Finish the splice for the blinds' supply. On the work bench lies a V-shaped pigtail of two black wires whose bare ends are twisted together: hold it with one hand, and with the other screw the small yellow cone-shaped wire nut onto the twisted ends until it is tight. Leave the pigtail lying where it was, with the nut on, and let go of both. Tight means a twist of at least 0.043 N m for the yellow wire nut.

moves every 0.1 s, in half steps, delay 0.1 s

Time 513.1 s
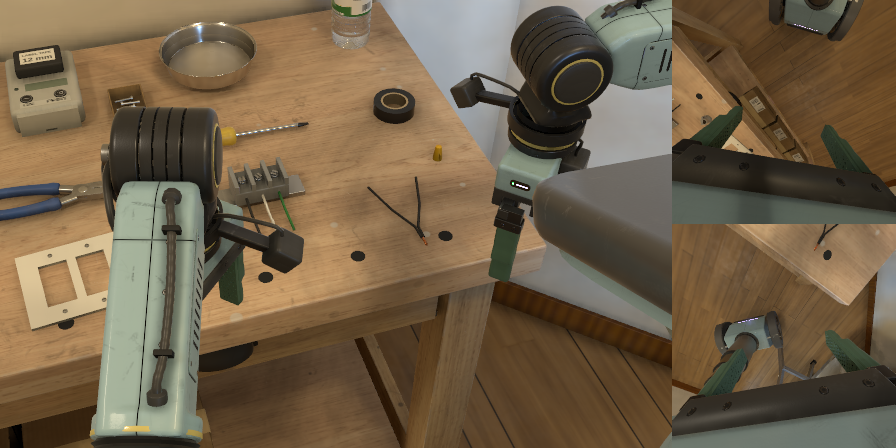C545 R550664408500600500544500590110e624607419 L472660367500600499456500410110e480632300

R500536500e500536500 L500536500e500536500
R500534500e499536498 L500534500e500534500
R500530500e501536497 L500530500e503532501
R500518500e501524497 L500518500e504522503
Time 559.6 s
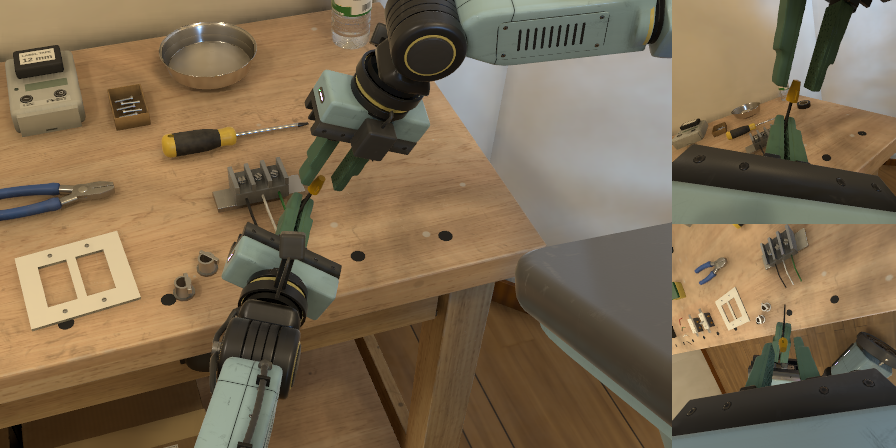C545 R499660425457590506586539533028e597607421 L492673430514500599589544487003e484655303

R500500500545404494500
R500502500544404492493
R500502500546404493500
R497500499546404493500 L500500500
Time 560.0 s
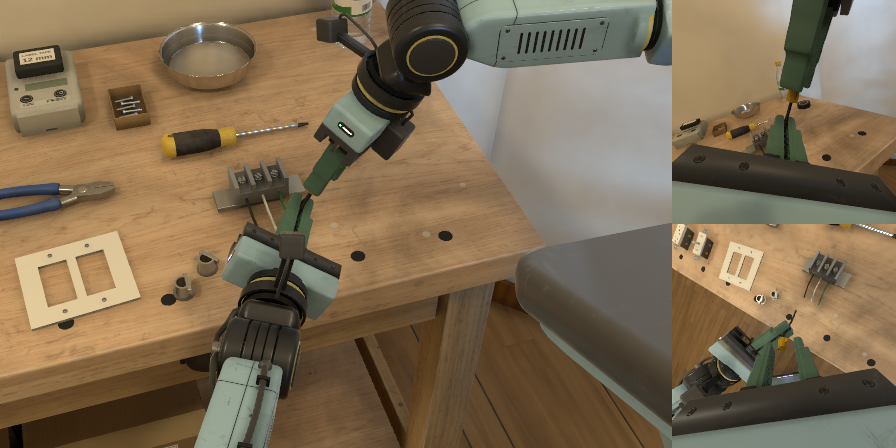C545 R499660425457590505540514591022e597611423 L492673430514500599589544487003e484655303

R500500500545406494500
R500500500545406494500
R500500500546404493500
R500500500546404493500
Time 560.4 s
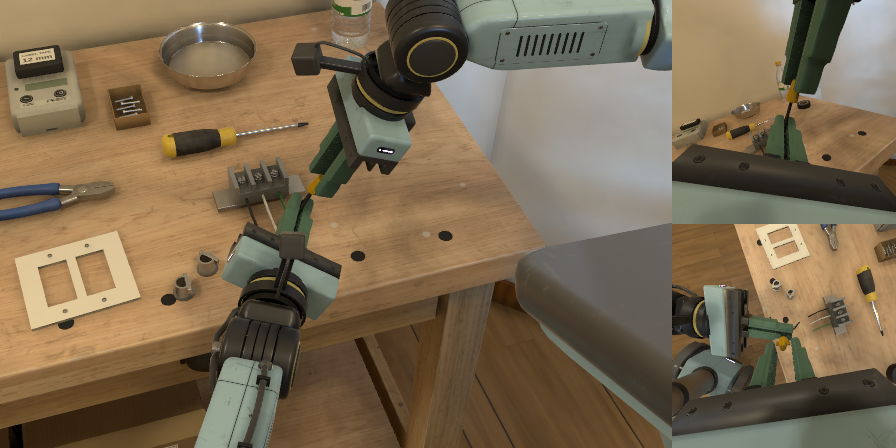C545 R499660425456590505470480593021e597613424 L492673430514500599589544487003e484655303

R500500500545404491500
R500500500545404491500
R499500498545404494500e499514507
R500500500545404494500
